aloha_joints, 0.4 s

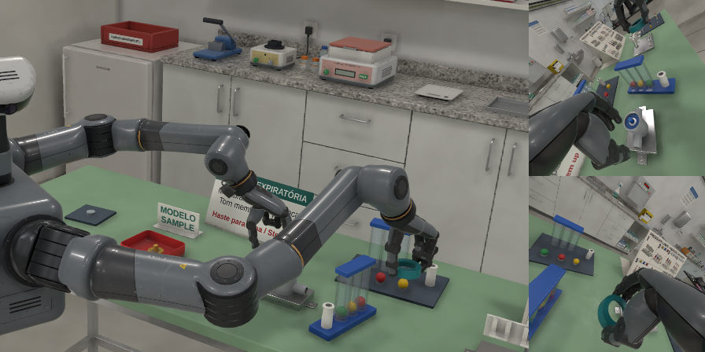R joints 62 70 -37 76 71 -74 19, 703 -437 188, 0 0 -100, 100 -5 0, 49, tips 16 12 123, 26 78 125, 6 78 125, -14 42 57. L joints 90 32 -68 74 -106 64 -149, 607 -118 126, 1 0 -100, -85 52 -1, 39, tips 17 -19 124, 26 -76 125, 6 -73 125, -13 -41 62. Torso joints 530. Base. Camera -359 -1312 859, 58 74 -35, 80 -60 7
[1.570, 0.565, -1.180, 1.289, -1.854, 1.113, -2.592, 0.41, 0.017, -0.019, 0.124, 0.026, -0.076, 0.125, 0.006, -0.073, 0.125, -0.013, -0.041, 0.062, 1.077, 1.227, -0.650, 1.325, 1.234, -1.286, 0.330, 0.52, 0.016, 0.012, 0.123, 0.026, 0.078, 0.125, 0.006, 0.078, 0.125, -0.014, 0.042, 0.057, 0.530, 0.000, 0.000, 0.000]

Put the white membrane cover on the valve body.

[1.468, 0.792, -1.194, 1.602, -1.884, 1.088, -2.505, 0.48, 0.017, -0.015, 0.124, 0.027, -0.079, 0.125, 0.006, -0.078, 0.125, -0.013, -0.040, 0.066, 1.078, 1.225, -0.651, 1.321, 1.233, -1.285, 0.328, 0.36, 0.019, 0.042, 0.118, 0.026, 0.063, 0.122, 0.006, 0.063, 0.121, -0.013, 0.042, 0.057, 0.530, 0.000, 0.000, 0.000]
